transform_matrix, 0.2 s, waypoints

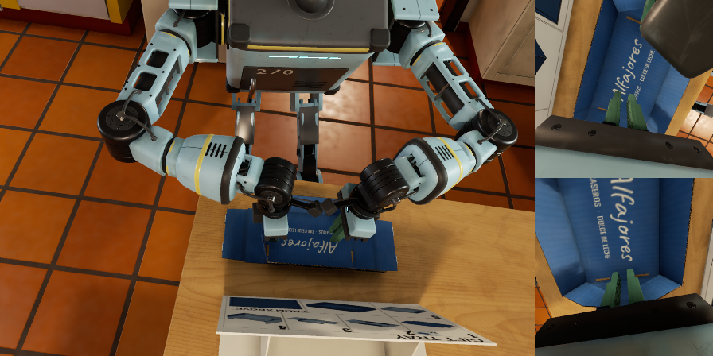R 506 -71 27, 0 7 -100, 100 0 0, 13. L 526 63 58, 0 -23 -97, -100 0 1, 12. Base. Camera 982 -192 942, -56 11 -82, 6 99 9
right matrix: -0.004 1.000 -0.001 0.506 0.997 0.004 0.074 -0.071 0.074 0.000 -0.997 0.027; gripper: 0.013
left matrix: 0.005 -1.000 -0.004 0.526 -0.973 -0.004 -0.232 0.063 0.232 0.006 -0.973 0.058; gripper: 0.012
base: 0.000 0.000 0.000

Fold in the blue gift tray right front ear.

right matrix: -0.004 1.000 -0.001 0.506 0.980 0.004 0.197 -0.071 0.197 0.000 -0.980 0.025; gripper: 0.019
left matrix: 0.007 -1.000 -0.004 0.552 -0.990 -0.006 -0.138 0.086 0.138 0.005 -0.990 0.058; gripper: 0.008
